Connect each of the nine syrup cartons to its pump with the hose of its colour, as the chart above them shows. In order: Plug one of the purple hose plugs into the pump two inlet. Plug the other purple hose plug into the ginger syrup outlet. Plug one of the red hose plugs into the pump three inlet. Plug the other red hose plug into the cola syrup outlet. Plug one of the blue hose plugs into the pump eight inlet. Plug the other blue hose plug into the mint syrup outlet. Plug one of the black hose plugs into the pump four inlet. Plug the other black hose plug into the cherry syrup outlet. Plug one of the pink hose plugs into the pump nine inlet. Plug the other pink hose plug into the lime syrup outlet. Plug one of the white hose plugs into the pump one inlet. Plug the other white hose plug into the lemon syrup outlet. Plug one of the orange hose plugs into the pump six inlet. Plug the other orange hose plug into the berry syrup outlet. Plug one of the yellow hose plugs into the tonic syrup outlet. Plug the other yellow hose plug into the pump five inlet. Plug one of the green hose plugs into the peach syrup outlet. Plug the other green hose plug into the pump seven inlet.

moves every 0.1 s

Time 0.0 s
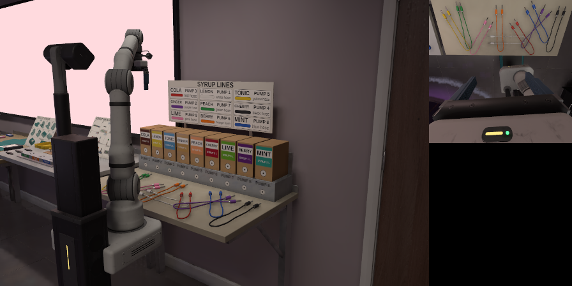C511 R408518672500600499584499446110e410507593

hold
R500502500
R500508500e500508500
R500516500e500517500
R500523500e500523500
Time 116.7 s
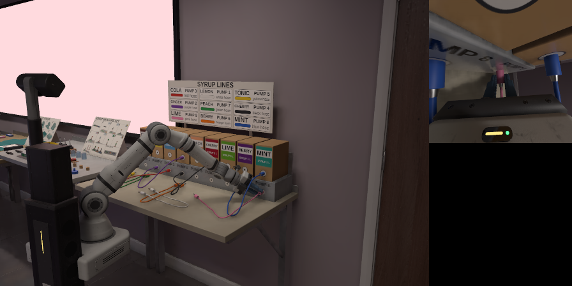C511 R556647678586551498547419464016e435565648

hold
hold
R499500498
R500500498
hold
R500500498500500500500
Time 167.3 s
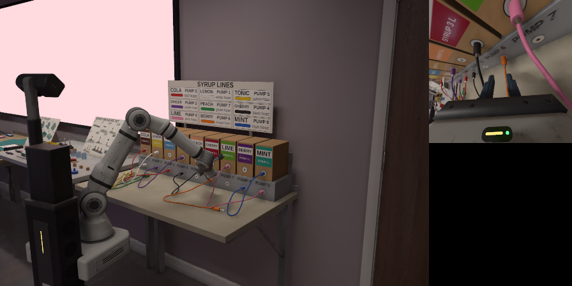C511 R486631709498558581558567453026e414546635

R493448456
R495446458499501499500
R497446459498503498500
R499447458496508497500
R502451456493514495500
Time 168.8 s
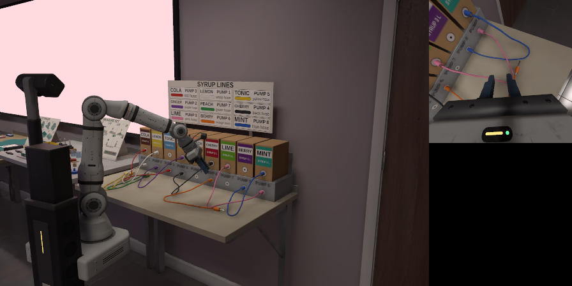C511 R491615654555584505489514402026e377534622

R508563481488522504500
R508559485491516503500
R507545490495509502500
R507529495
R504514497
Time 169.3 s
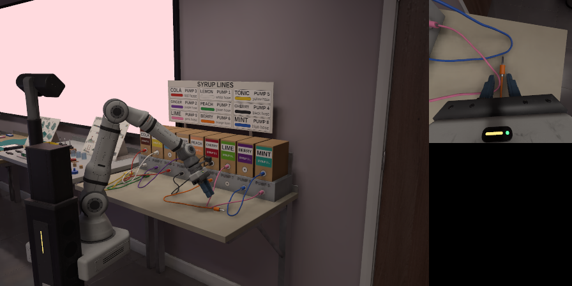C511 R494641647549585481465499406026e395538630

hold
hold
hold
R503504499500502500496
R507510496500504500500
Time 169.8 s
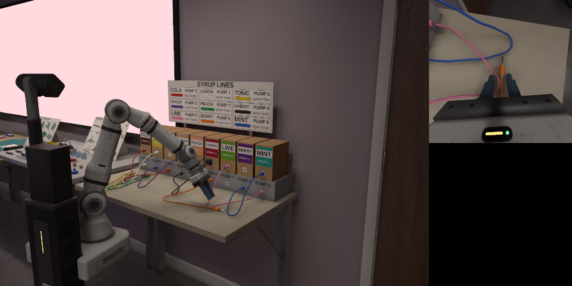C511 R495642647549585481464500407026e397538630

R512518492500507500500
R515524490500510500500
R515525491
R512522493500503500500
R508513495
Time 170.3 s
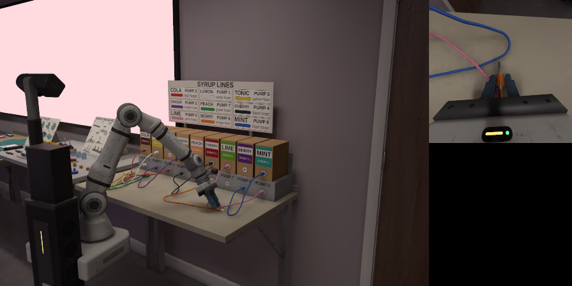C511 R502653643546585475454499411022e408543633

R505507498
hold
hold
R500501497
R498498496
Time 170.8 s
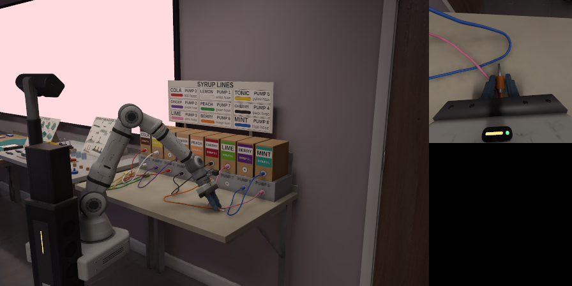C511 R502654642547585476454500411022e409543633

R494499495
R491501495
R493504496
R496506497
hold
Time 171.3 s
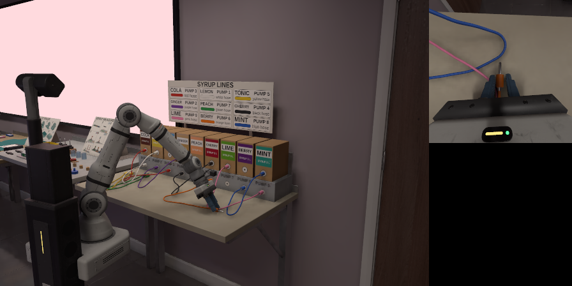C511 R500654641548585476454501411023e407542632

R498506498499500502477
R498505498499500502500
hold
hold
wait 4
R500500500500500500500
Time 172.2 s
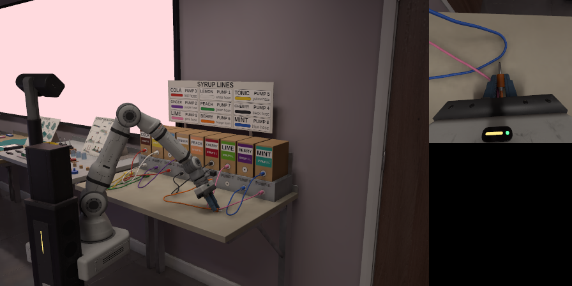C511 R500654641548585477454502411016e407542632

hold
hold
R500500500
hold
R500500500500500500510
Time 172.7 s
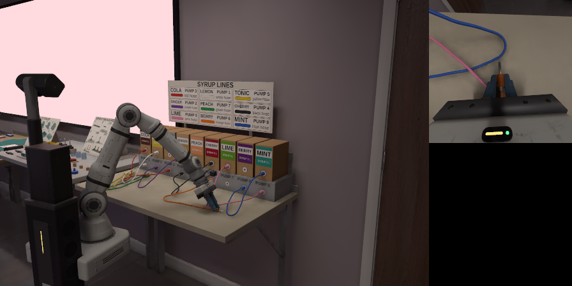C511 R500654641548585477454502411016e407542632

R500500500500500500507
hold
hold
hold
R497502499499500501500
R495503498499500502500
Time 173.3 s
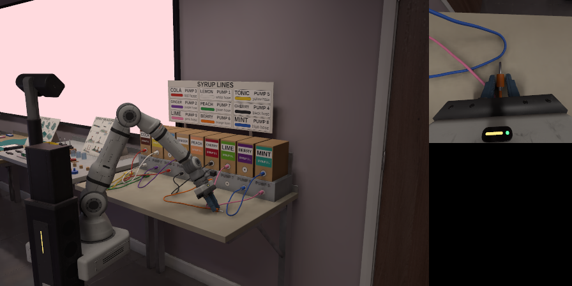C511 R500654641548585476454501411023e407542632

R495504499
R497502500
hold
R499501500
R499501500500501500476
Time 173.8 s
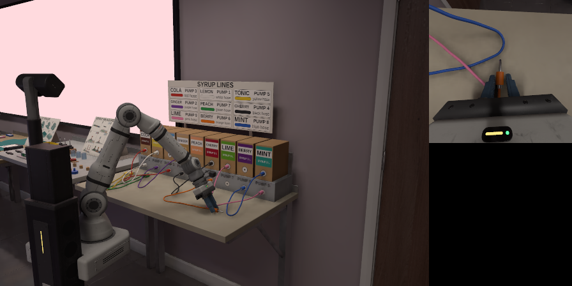C511 R499655640547585476454500411023e407542632

hold
hold
hold
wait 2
R500493501
R499481503500499500500
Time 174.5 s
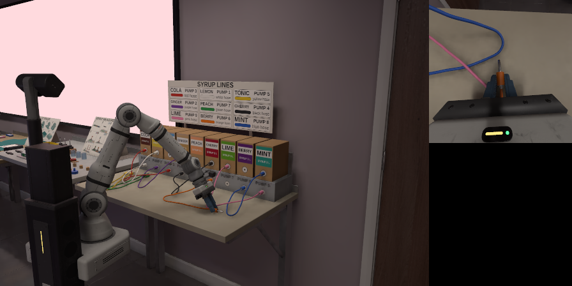C511 R498655640546585475453500412016e407542632

R500462505500497500500
R502446509500494500500
R508439516500485500500
R513441522500474500500
R518453525500467500500
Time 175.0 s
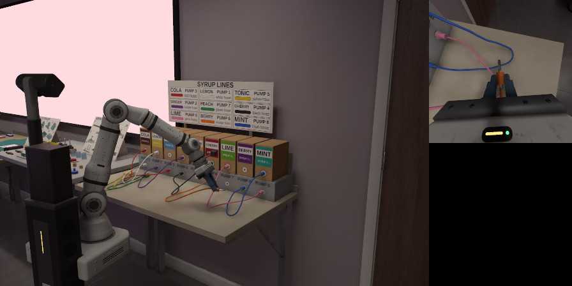C511 R501629647550585486473500404016e394537628

R519466526500464499500
R519478528500462499500
R518485528500462499500
R519491530500462500500
R520497532500462500500
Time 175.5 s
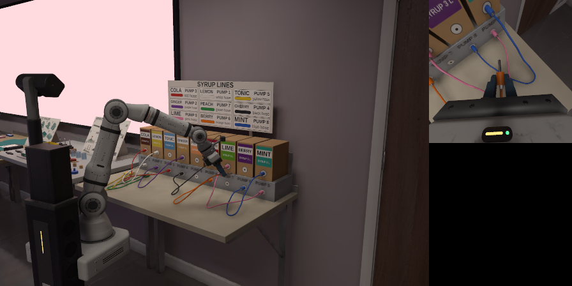C511 R511618661549585519537500407016e397538627

R523503538500462499500
R526509543501464499500
R531514547501474500500
R532517546500485500500
R525514537500493500500
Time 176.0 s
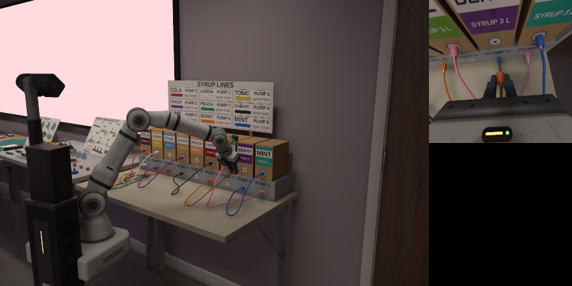C511 R525622683533585541578500437016e419549634

R516508524
R507502510
R502501503
hold
hold
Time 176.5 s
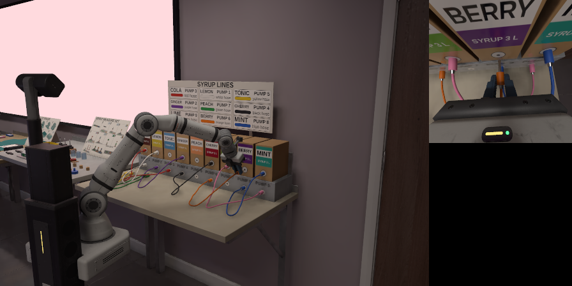C511 R529624689532585542579500439016e425553637

hold
R500500500
R501499502500500499500
R503499504
R503499505
R504500505501500500500
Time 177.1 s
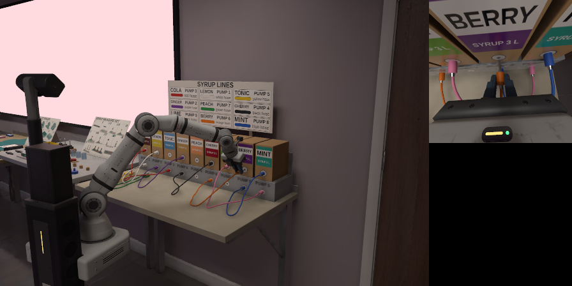C511 R530624691533584542579500439016e425553637

R503500505
R504499505
R503499505
R504500505
R504500505
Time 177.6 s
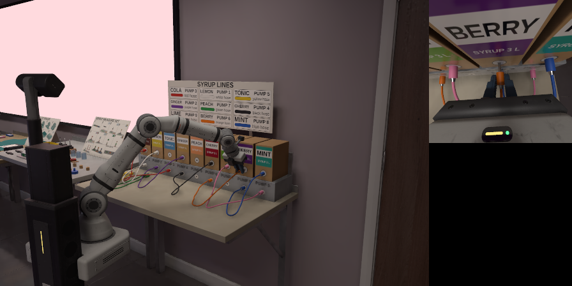C511 R532624693533584543579500439016e427555639

R504500505
R504500505
R505500506
R506501507
R505501506
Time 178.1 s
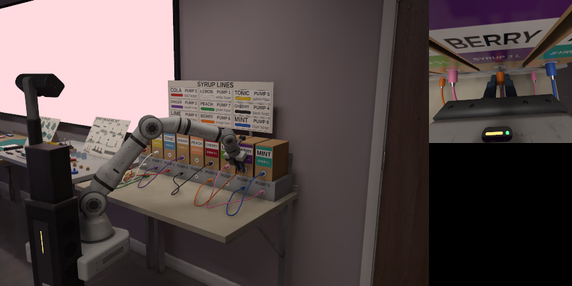C511 R534624695532585542579500439016e429557640

R506500507
R507501509
R508501510501500499500
R508501511
R508501511500500499500
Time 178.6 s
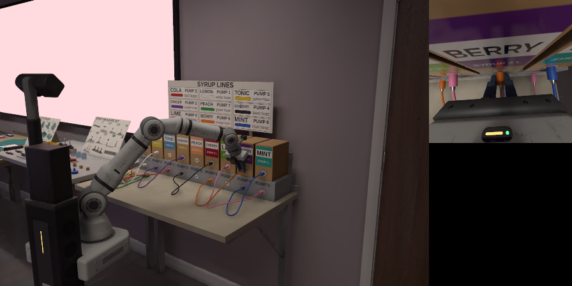C511 R535624697532585542579501439016e431558641

R507501509
R499501499500500500500
R498501498501500500500
hold
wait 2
R499500498
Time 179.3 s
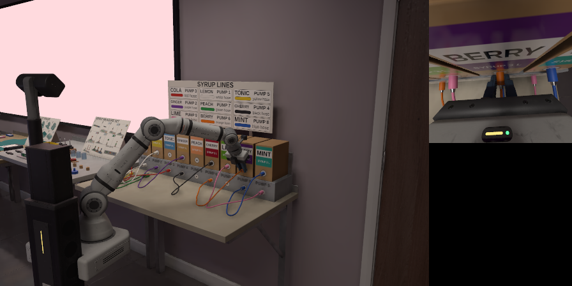C511 R536624697532585542579500438016e431558641

R500500499
hold
R500500499500500500500
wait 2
R502500501
R504500504
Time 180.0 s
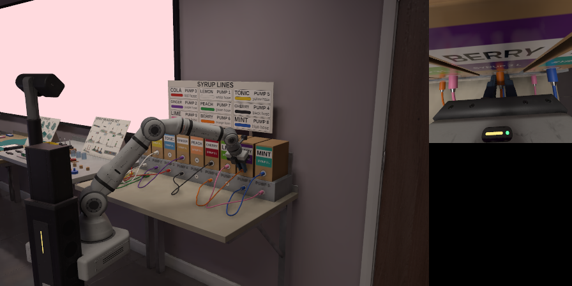C511 R536624697531585542579501439016e431559642

hold
hold
R502500502
R501499500
R500499499
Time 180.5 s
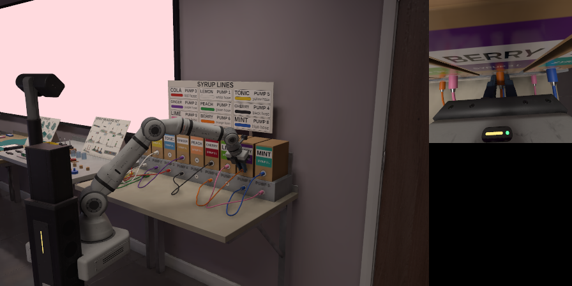C511 R536624697531585541579501439016e431559642

hold
hold
R500499499500500500510
hold
hold
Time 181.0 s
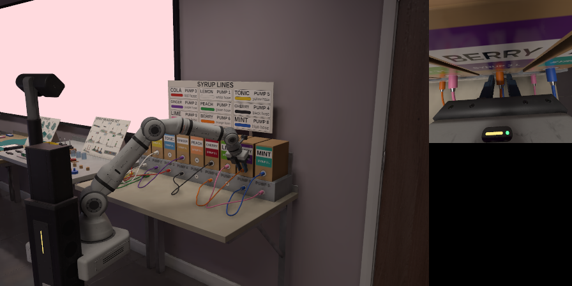C511 R536624697532585542579501439026e431559641

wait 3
R498495497
R495488492499500500500
R493479480497502498500
R495478469493504494500
R509492460487509487500
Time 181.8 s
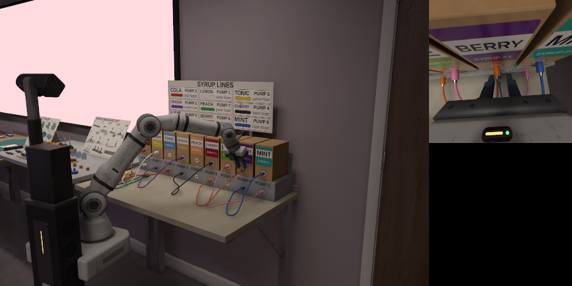C511 R534617690536586537577495437026e426554638

R522510458481512482500
R526523466479510480500
R522525476480506481500
R517525488483502483500
R514526497485499485500
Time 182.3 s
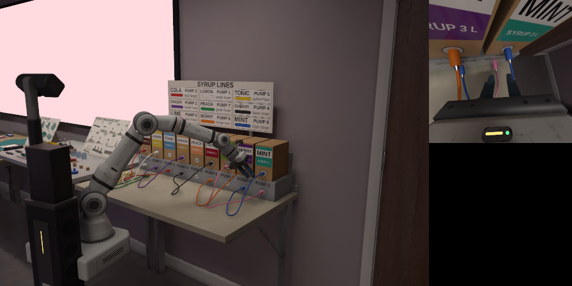C511 R544626674565576504560452436026e424553640

R511524501487497486500
R509522502488496488500
R507520503489496489500
R507521503490495490500
R506520504492494491500
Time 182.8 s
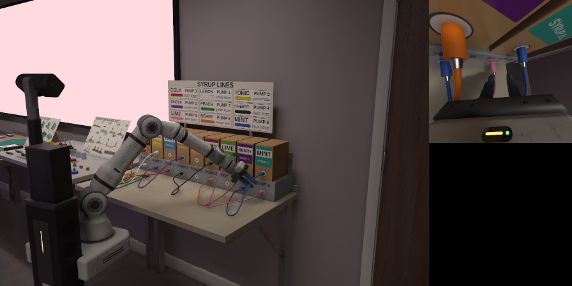C511 R548637675579561495552429452026e427557645

R505519505494493492500
R503514505496494494500
R502509504497496496500
R502505502498498498500
hold
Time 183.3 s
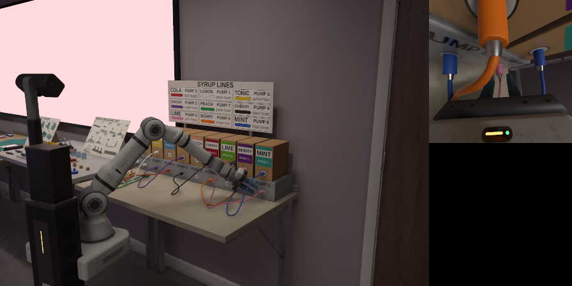C511 R550643677584554499549422462026e430560646

R501501500
hold
R501501500
R505503501500499499500
R509506502501498498500
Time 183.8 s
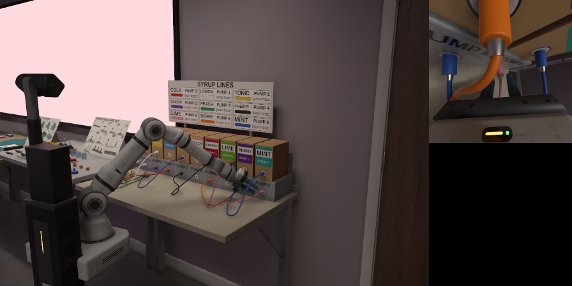C511 R551644677585553501550422462026e431560646

R514510501
R516510500
R515509500499500499500
R512508499
R508507499499501499473
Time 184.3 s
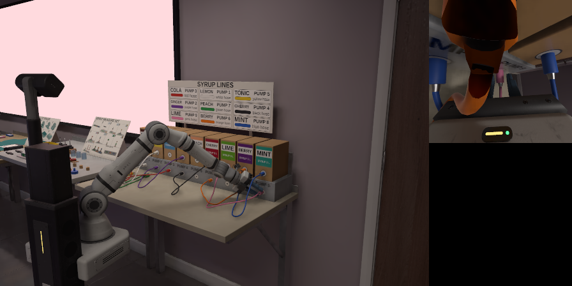C511 R556647678585553503550422462026e435564646

hold
hold
hold
hold
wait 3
R502502499501501502500
